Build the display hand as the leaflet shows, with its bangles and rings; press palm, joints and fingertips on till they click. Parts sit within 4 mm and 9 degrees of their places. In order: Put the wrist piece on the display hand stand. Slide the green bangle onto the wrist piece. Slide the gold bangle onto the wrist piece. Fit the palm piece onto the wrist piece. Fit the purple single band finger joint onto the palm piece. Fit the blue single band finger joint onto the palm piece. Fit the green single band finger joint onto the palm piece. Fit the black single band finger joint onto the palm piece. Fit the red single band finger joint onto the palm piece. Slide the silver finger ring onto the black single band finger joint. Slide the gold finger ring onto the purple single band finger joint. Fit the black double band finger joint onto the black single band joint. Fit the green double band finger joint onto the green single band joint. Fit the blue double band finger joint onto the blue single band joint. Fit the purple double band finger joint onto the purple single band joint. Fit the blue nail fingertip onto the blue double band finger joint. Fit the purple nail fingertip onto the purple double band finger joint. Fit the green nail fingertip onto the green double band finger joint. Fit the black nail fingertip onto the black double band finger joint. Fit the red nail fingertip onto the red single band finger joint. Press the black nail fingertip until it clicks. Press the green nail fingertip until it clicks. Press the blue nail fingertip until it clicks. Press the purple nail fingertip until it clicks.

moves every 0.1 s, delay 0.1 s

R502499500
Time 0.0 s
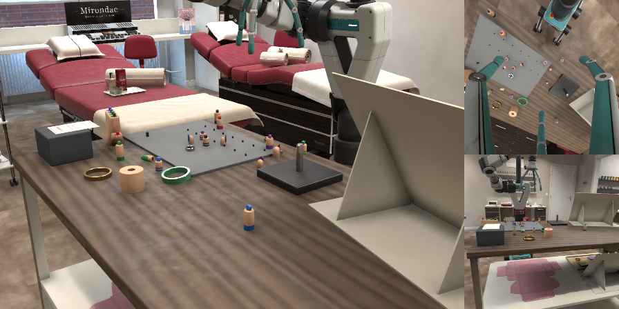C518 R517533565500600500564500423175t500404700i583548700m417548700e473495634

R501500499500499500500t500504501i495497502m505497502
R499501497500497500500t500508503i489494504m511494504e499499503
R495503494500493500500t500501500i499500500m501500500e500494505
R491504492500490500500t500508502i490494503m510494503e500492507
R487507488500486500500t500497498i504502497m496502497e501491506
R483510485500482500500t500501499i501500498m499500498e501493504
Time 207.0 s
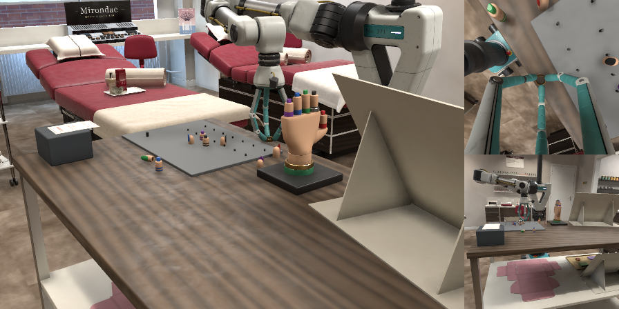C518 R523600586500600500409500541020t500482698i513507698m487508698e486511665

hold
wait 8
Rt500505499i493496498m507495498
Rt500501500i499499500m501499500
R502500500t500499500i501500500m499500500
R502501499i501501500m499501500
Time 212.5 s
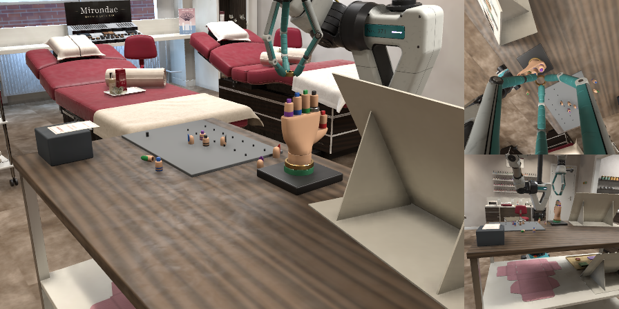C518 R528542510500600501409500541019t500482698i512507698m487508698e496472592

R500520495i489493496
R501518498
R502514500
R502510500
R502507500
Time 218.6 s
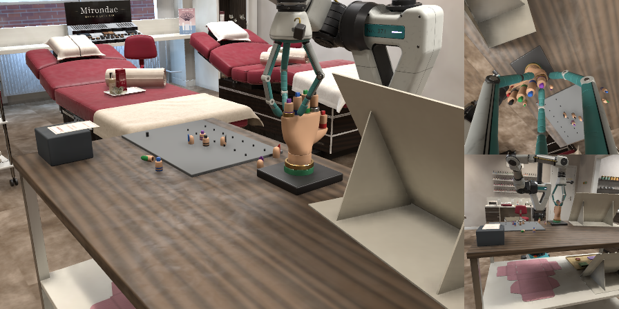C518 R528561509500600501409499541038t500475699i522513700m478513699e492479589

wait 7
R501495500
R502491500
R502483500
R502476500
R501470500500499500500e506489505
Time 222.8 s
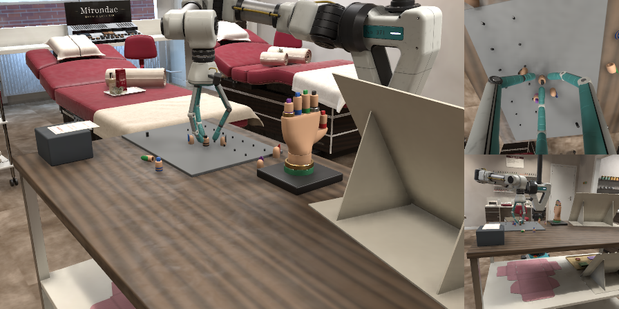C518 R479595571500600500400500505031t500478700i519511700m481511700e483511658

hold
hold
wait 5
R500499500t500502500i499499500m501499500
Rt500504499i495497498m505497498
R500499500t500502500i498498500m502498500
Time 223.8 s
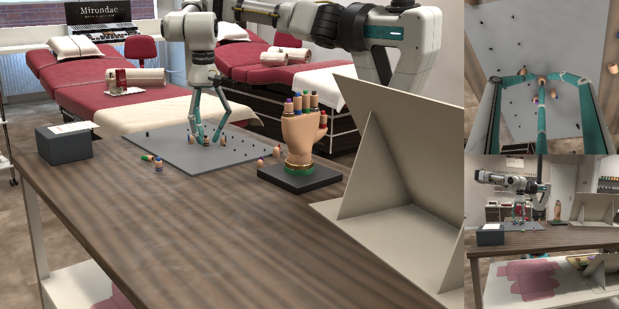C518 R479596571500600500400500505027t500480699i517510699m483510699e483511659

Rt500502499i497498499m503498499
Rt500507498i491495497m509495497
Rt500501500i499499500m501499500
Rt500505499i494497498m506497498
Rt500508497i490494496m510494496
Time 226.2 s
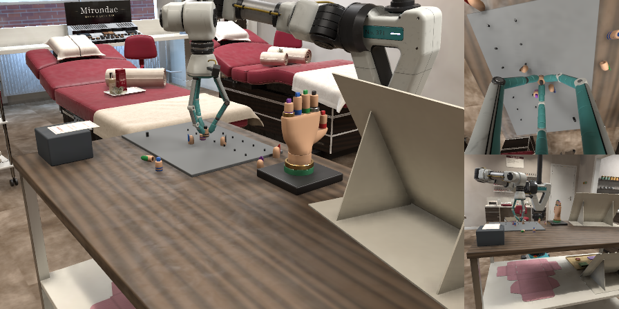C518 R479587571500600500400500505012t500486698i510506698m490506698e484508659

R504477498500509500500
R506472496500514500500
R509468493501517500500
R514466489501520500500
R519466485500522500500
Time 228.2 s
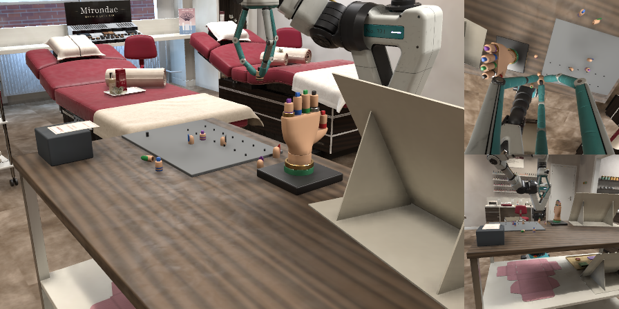C518 R517544541501600500472500596012t500486698i510506698m490506698e490473624

R530484475500522500500
R528485477499521500500e516479477
R526486479499518500500
R521489484499514500500
R517492487500510500500
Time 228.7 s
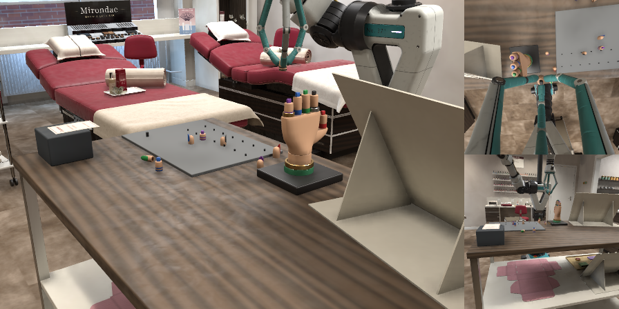C518 R529538530500600499503501600012t500486698i510506698m490506698e498463613

R518493486500506500500
R522492482500503500500
R526493478
R526498478
R521507483
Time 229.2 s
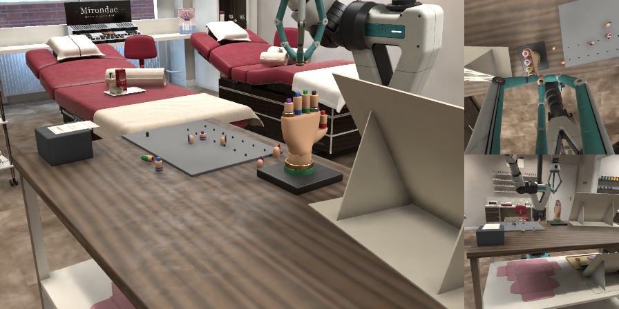C518 R538535523500600500511500599012t500486698i510506698m490506698e502460603

R516516489e503501486
R509520495
R505520498
R502516499
R502514500
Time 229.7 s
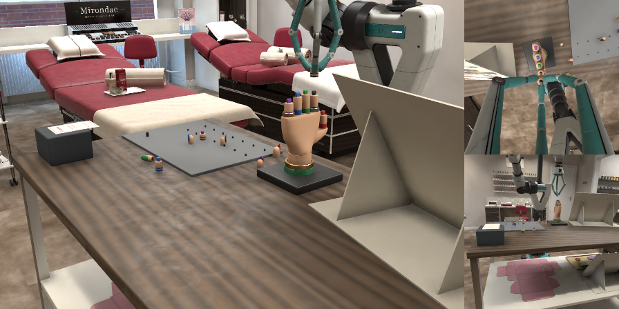C518 R543542519500600500511500599012t500486698i510506698m490506698e503461598

R502510500
R502507500
hold
hold
hold
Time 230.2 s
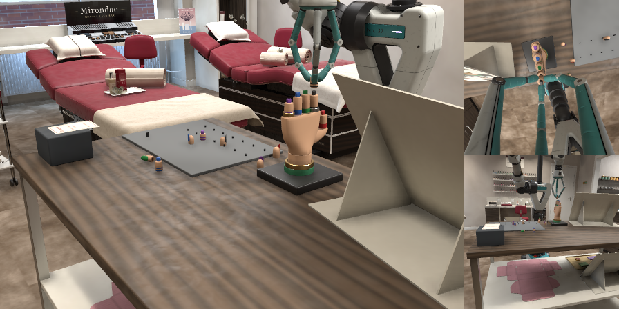C518 R543546519500600499511500599012t500486698i510506698m490506698e502462598

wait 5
R502500500
R502501500
R502503500
R502504500499499501500
R502503499
R503502499499499501500
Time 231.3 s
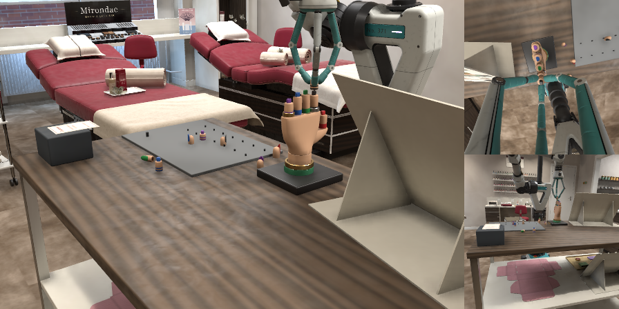C518 R543547519500600499510501599012t500486698i510506698m490506698e502462598

hold
R502501500
hold
R501501500
R502501500
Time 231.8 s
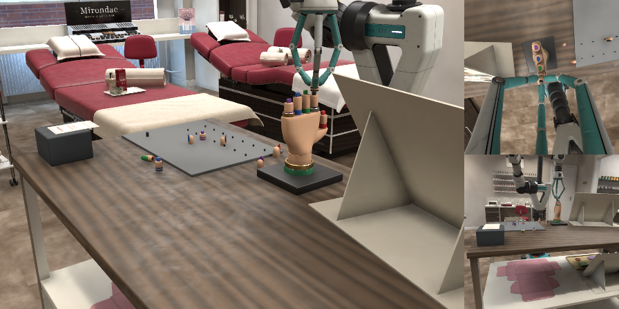C518 R543548519499600498510502600012t500486698i510506698m490506698e502462597

R502502500
R502502500
R502503500
R502503500
R501504500
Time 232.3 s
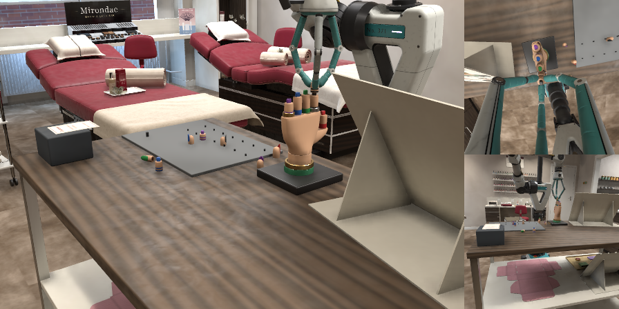C518 R544549519500600498510502600012t500486698i510506698m490506697e502462597

R501504500
R501505500
R501505500
R501506500
R501506500
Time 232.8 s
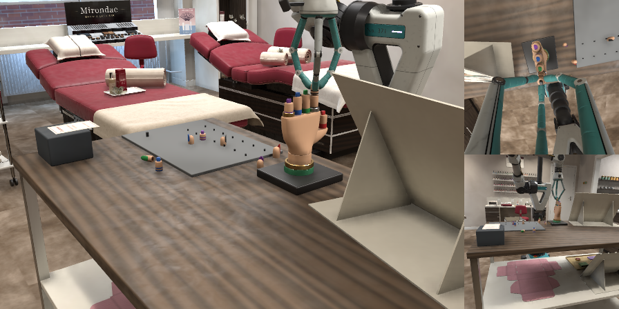C518 R543550519500600498510502600012t500486698i510506698m490506697e501463597

R502505500
hold
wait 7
R501502499
R501501499i484492494m514492495
R501500499
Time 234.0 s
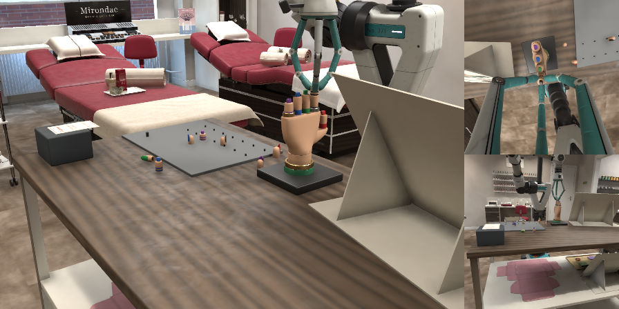C518 R543550519500600498510502600012t500486698i510506698m490506697e501463597

R501498500
hold
R502498500
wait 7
R502498500
R502497500
hold
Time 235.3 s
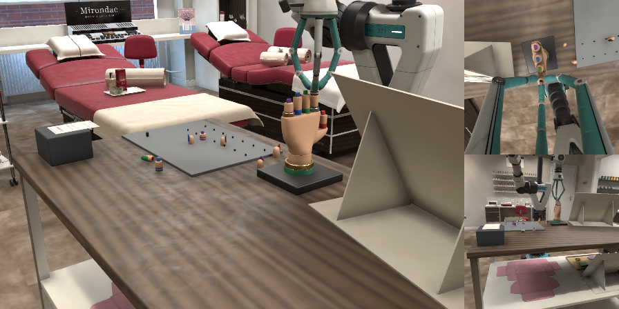C518 R543550519499600498510502600012t500486698i510506698m490506698e501463597

hold
hold
R501497499
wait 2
R502497500
hold
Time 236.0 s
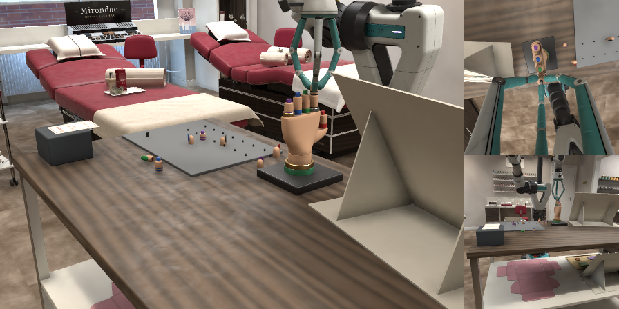C518 R543550519500600498510502600012t500486698i510506698m490506698e501463597

R502498500
R502499500i485490493m515491493
Rt500506498i492495496m508495496
Rt500501500i499500500m501500500
R501499500t500499500i501501500m499501500
Rt500498500i501501500m499501500
R501499499i501501500m498501500
Rt500499500e501499501
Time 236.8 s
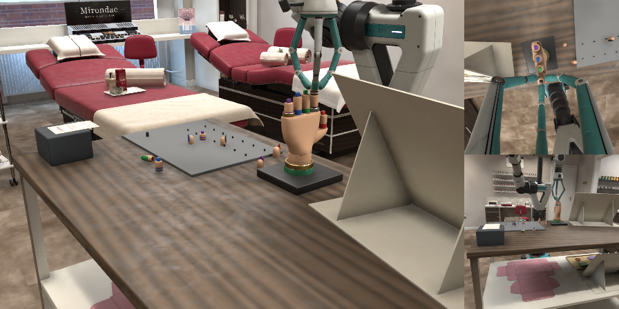C518 R543550519500600498510502600017t500484698i512507698m488507698e501463597

Rt500498500i502501500m498501500
Rt500498500i504502500m496502500
Rt500497501i505502501m496502501
Rt500497501i504502501m497502501
R502499500t500496501i504502501m496502501
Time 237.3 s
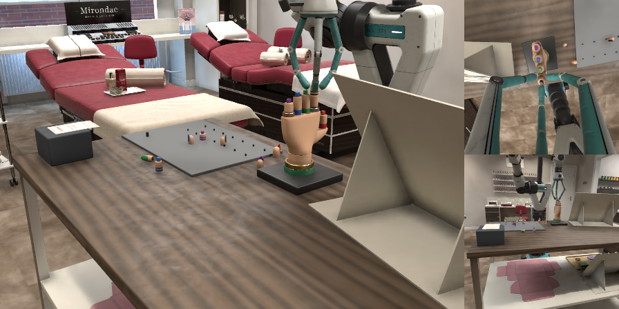C518 R543550518499600498510502600026t500480699i517510699m483510699e502462597

R502498500t500497500i503502500
Rt500498500
Rt500499500m499501500
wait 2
R502495500
R501490500
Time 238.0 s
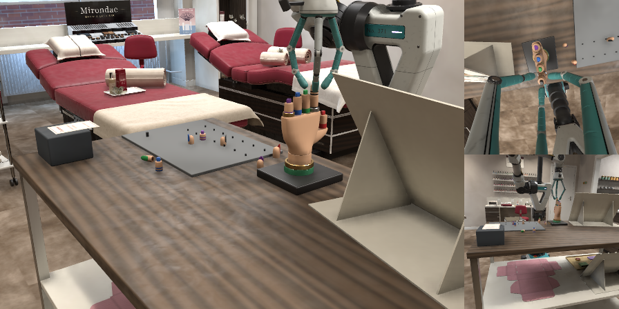C518 R543550518499600498510502600033t500477699i520512699m480512700e502462597

R501483500
R501478500
R502472502500501500500
R502473507500503500500
R502491520500505500500
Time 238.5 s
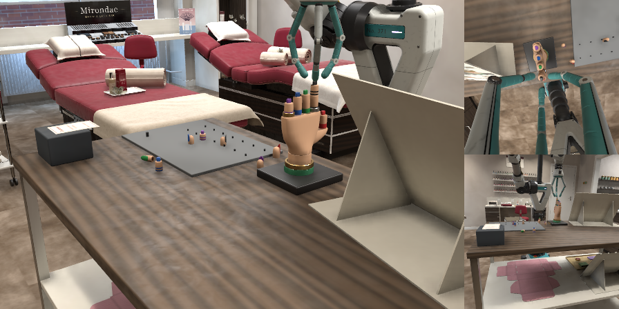C518 R543541519500600498510502599033t500477699i520512699m480512700e503460600

R503514532501507500500e493501526
R503532539501508500500
R504539540501508500500
R504542540501508500500
R504544540501508499500e488511524
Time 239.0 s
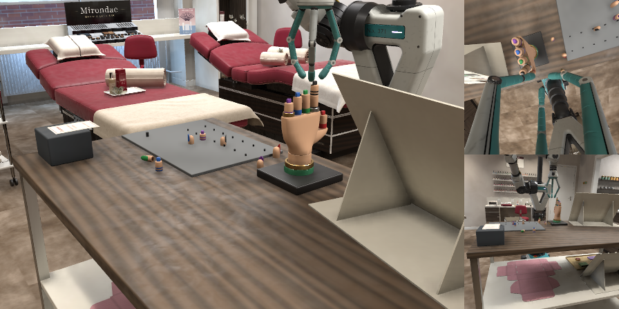C518 R544550533499600499521501598033t500477699i520512699m480512700e499462611

R504542539501508499500
R504540538500507499500
R503538534500507500500
R503538529501506500500
R503537523501506500500
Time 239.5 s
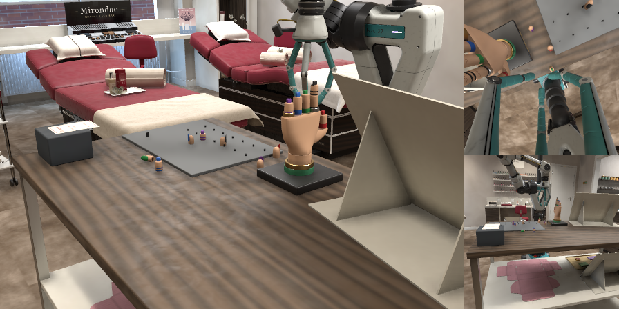C518 R544569550500600499532501595033t500477699i520512699m480512700e495466619

R503535517501506500500e493509499
R502532511500505500500
R502529507500504500500
R502527503
R501526502e489516487
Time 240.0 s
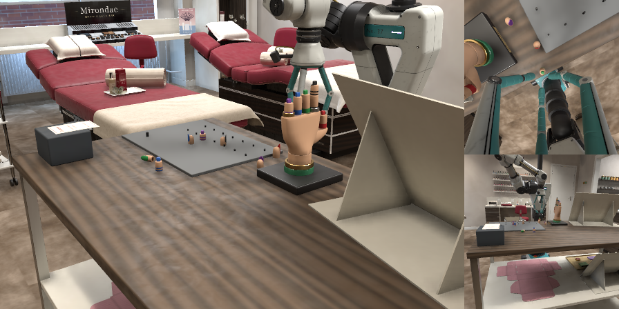C518 R544584557501600500540500592033t500477699i520512699m480512700e492470615

R502524500e486521488
R501521500
R501517500
R501513500
R502509500
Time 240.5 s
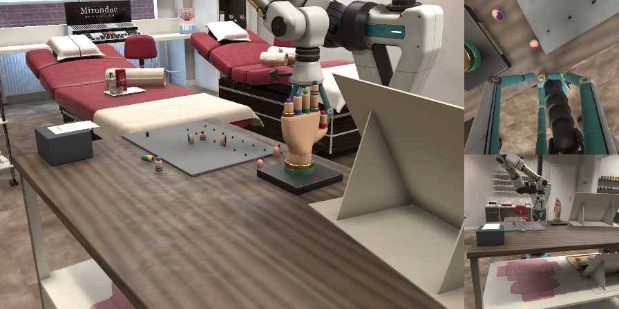C518 R544594557501600500540500592033t500477699i520512699m480512700e489476609

R502506500
hold
hold
hold
hold
hold
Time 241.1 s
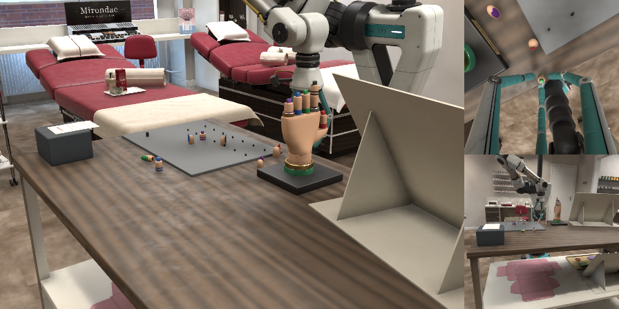C518 R544596557501600500540500592033t500477699i520512699m480512700e488477608

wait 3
R500500500t500502500i499499500m502499500
R499500500i498499500
R499500500t500507498i492495498m509495497
Rt500504500i497498500m503498500
Rt500501500m502499500
R501499499t500506499i493496498m507496498
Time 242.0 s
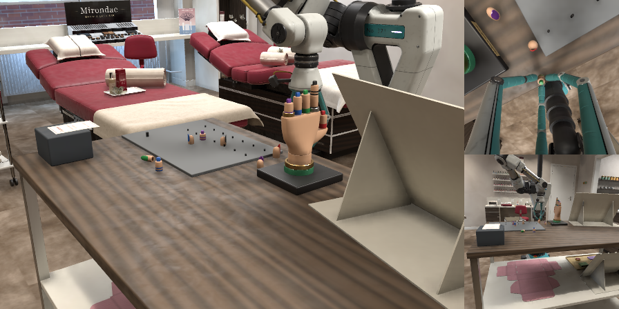C518 R544597557501600500540500592022t500482699i515509699m485509699e488478609

Rt500501500i499500500m501499500
Rt500505499i494497498m506497498
Rt500509497i489493496m511494496
Rt500512496i484491494m516491494
hold
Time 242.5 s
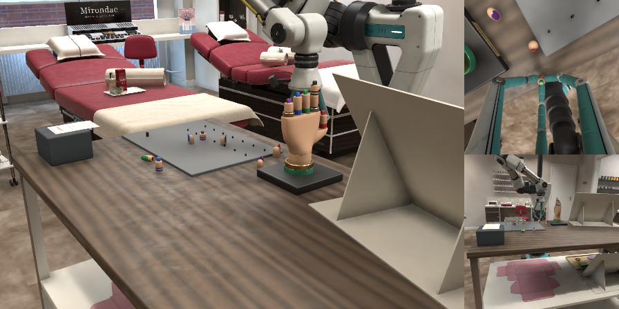C518 R544597557501600500540500592013t500486698i511507698m490506697e488478609

hold
Ri487491495m513492495
Rt500511496
hold
hold
hold
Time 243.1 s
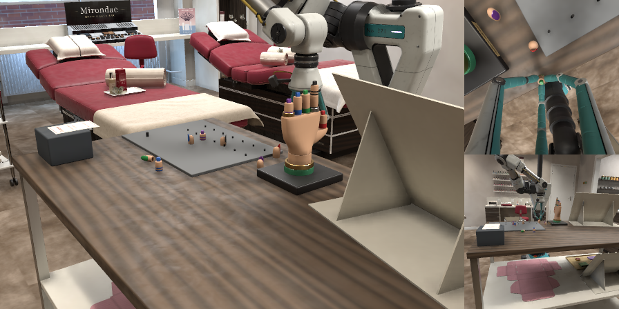C518 R544597557501600500540500592012t500487698i511507698m490506698e488478608

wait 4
R501496500
R501491500
R501482500
R502476500
R502472500500502500500
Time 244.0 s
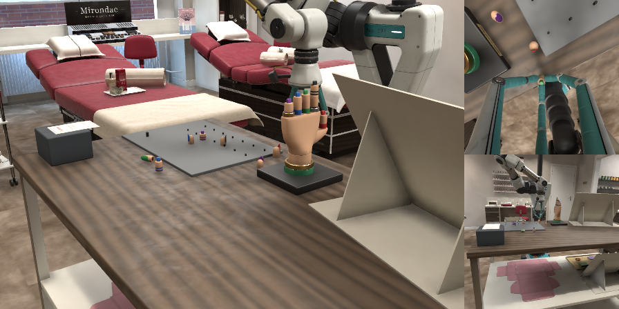C518 R543592557501600500540500592012t500487698i511507698m490506698e489476612

R502469500500503500500i487490494
R501460498501506500500
R500450495501509500500e512483527
R499443491501511500500
R499440487500511500500
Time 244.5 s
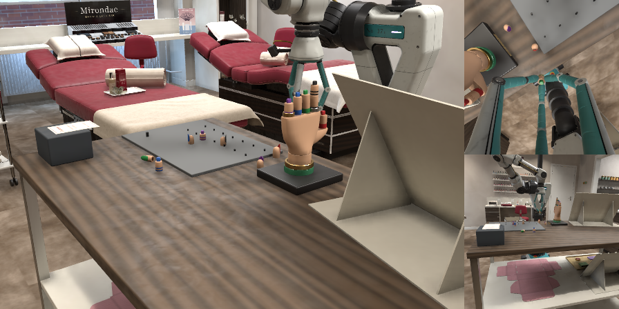C518 R543573556500600500549500587012t500486698i511506698m490506698e493469622

R498439482500511500500
R496439478500511500500e515481506
R496441475501512500500
R496443472501511501500
R496449469501511500500
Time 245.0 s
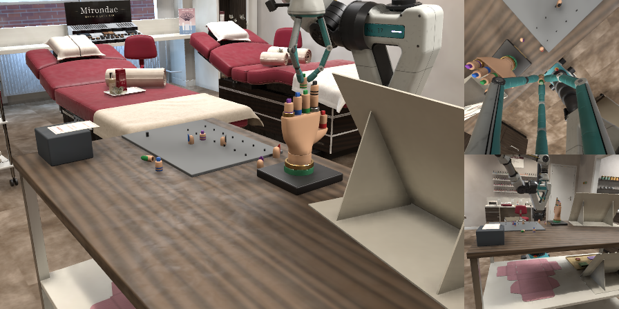C518 R541547546500600500564500577012t500486698i511506698m491506697e500460623

R496456464500511500500
R497466459500510500500e515486474
R498476457500509501500
R498485460500508501500
R498491465500506501500
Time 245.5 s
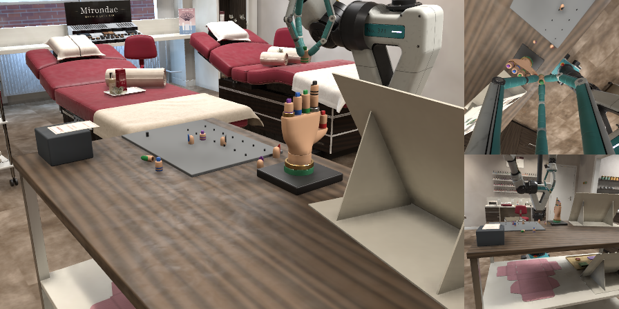C518 R539532529500600501575499567012t500486698i511506698m491506697e507454611

R498498468i486490494m512491495
R499503469
R500511474499500500500
R500518481
R500522491
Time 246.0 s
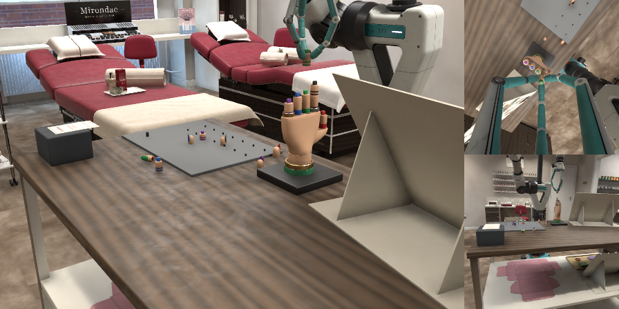C518 R538535516500600501576499565012t500486698i511506698m490505698e508455599

R500521497
R502518500
R502514500
R502509500t500511497i487489494m512492495e499501500
R502506499
